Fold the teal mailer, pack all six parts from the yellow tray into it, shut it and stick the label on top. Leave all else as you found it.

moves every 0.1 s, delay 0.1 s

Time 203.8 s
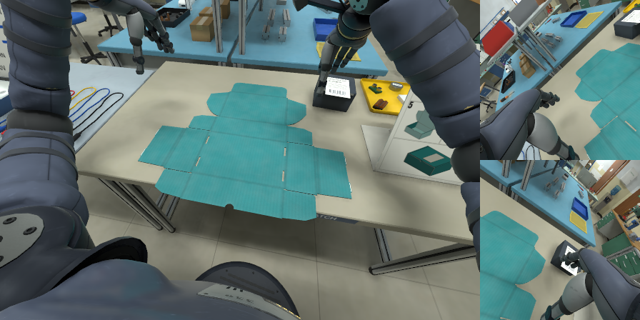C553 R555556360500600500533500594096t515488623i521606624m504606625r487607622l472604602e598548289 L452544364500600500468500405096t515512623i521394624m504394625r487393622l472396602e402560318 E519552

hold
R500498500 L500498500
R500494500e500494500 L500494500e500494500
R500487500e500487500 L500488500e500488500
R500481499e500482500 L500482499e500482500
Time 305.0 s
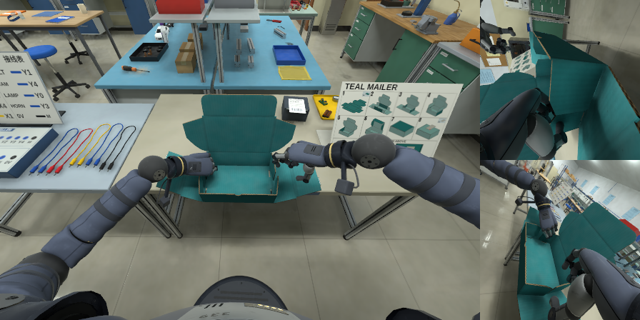C551 R544605329481598511414478545036t515512612i515582612m506544574r490540566l478539560e633570262 L472630353504568573400499507000t516464606i519450608m506455563r490457556l478458551e397609262 E502550

R556483515499480500500
R556496511501482505500
R554513507503487512500
R549533503504493519500
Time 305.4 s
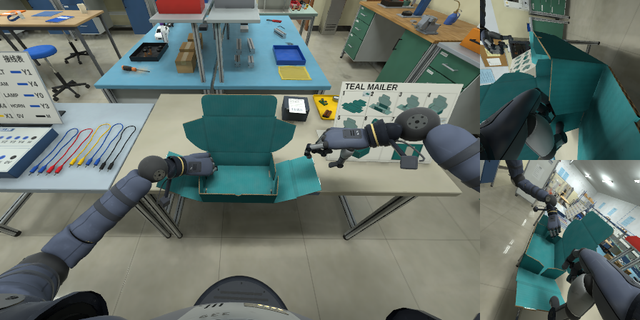C551 R570604334467594508408466521036t515512612i515582612m506544574r490540566l478539560e636568256 L472630353504568573400499507000t517464606i519450608m506455563r490457556l478458551e397609262 E502550

R543546500506499524500
R539554499506503526500
R536555499506504526500e482547493
R524540499505503519500e481543499
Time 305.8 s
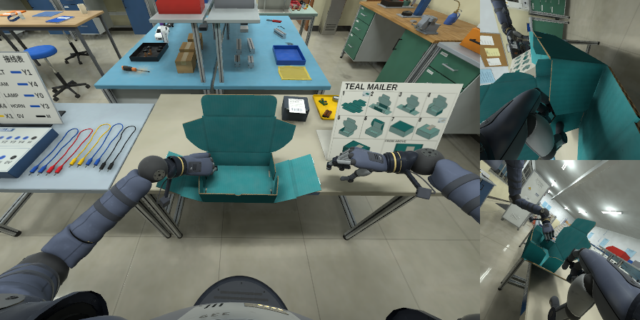C551 R583623334438577516425436519036t515512612i515582612m506544574r490540566l478539560e632582250 L472630353504568573400499507000t517464606i519450608m506455563r490457556l478458551e397609262 E502550

R509519498502501508500e489522500
hold
R498500500
hold
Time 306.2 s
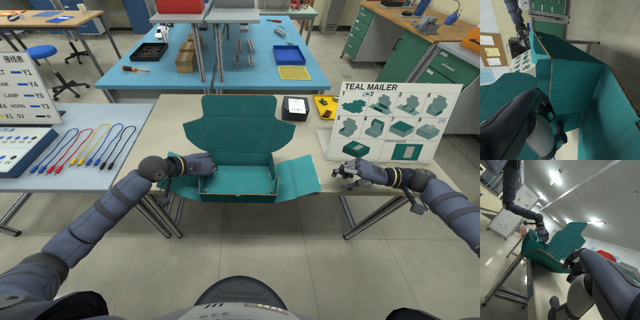C551 R586627334433572518430431519036t515512612i515582612m506544574r490540566l478539560e630587250 L472630353504568573400499507000t517464606i519450608m506455563r490457556l478458551e397609262 E502550

hold
Ri500500501
Rt501497504i500504506m500500507
Rt502490510i503513511m499505526
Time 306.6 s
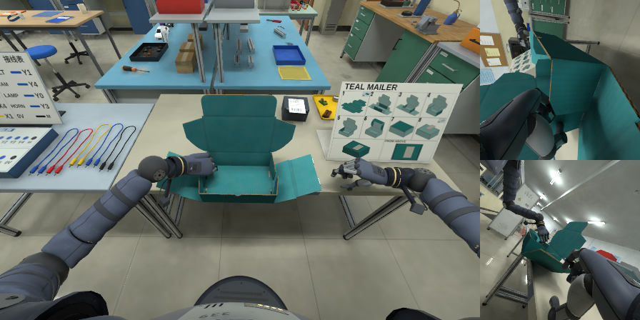C551 R585627334433572518430431519037t515511613i515583615m506543576r490540566l478539560e630587250 L472630353504568573400499507000t517464606i519450608m506455563r490457556l478458551e397609262 E502550

Rt500482511i504519510m499530544
Rt498481506i505515505m500552540
Rt501488501i506506501m501549521
Rt500494499i504504500m502534505
